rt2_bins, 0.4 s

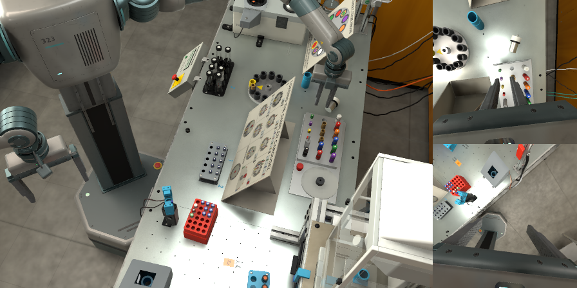R 494 -170 1304, 0 0 -100, 0 -100 0, 128. L 409 771 1040, 0 -1 -100, 67 74 -1, 29. Base. Camera 1128 -26 2254, -50 24 -83, 44 90 0

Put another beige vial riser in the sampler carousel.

0 128 128 128 128 128 128 0 140 129 104 128 128 128 197 128 128 128
